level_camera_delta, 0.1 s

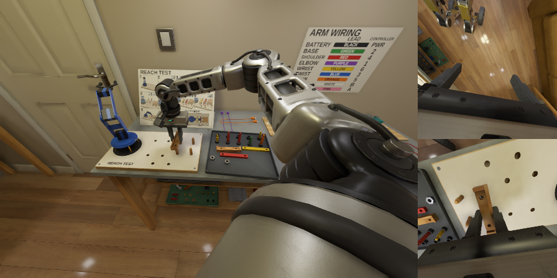R -137 379 457, 0 100 0, -100 0 5, 25. L -364 112 -199, 0 100 0, -67 0 -75, 110. Base. Head -48 40. Camera 455, 0 64 77, 100 0 0

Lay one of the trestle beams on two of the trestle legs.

R499502501500500500475 L500500500
